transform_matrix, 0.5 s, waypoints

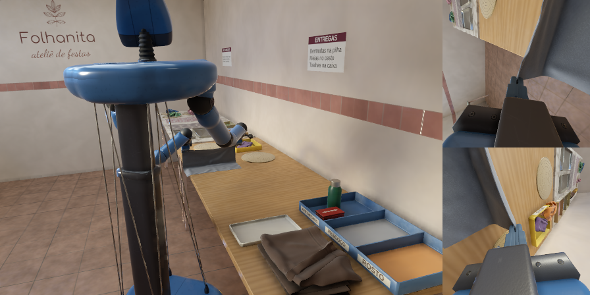R 812 -136 137, 61 42 -67, 55 38 74, 2. L 615 153 136, 61 42 -67, -55 -37 -75, 2. Base. Camera -1184 -750 720, 91 32 -28, 32 -95 -4
right matrix: -0.568 0.553 0.610 0.812 0.823 0.378 0.423 -0.136 0.003 0.742 -0.670 0.137; gripper: 0.002
left matrix: 0.563 -0.553 0.614 0.615 -0.826 -0.371 0.424 0.153 -0.006 -0.746 -0.666 0.136; gripper: 0.002
base: 0.000 0.000 0.000

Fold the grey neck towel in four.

right matrix: -0.567 0.554 0.609 0.814 0.824 0.380 0.421 -0.134 0.002 0.741 -0.672 0.132; gripper: 0.000
left matrix: 0.563 -0.551 0.616 0.619 -0.826 -0.372 0.422 0.156 -0.003 -0.747 -0.665 0.132; gripper: 0.000
